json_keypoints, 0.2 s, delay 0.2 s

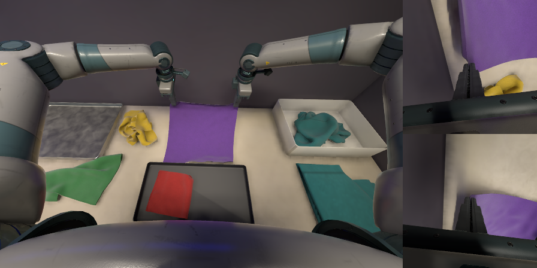R 671 -156 161, 16 0 -99, -99 1 -16, 2. L 674 160 159, 16 0 -99, -99 0 -16, 2. Base. Camera 130 2 676, 56 2 -83, 3 -100 0
{"right": {"points": [651.4, -156.4, 278.9, 681.7, -156.4, 162.3, 660.2, -156.3, 158.7]}, "left": {"points": [655.6, 159.3, 277.1, 663.6, 159.6, 156.9, 685.2, 159.6, 160.3]}, "base": [0.0, 0.0, 0.000]}

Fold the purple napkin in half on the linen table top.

{"right": {"points": [666.0, -155.7, 272.2, 697.5, -155.8, 155.9, 677.0, -155.6, 152.2]}, "left": {"points": [669.7, 157.7, 269.8, 680.4, 158.1, 149.9, 700.3, 158.0, 153.3]}, "base": [-0.1, 0.0, 0.000]}
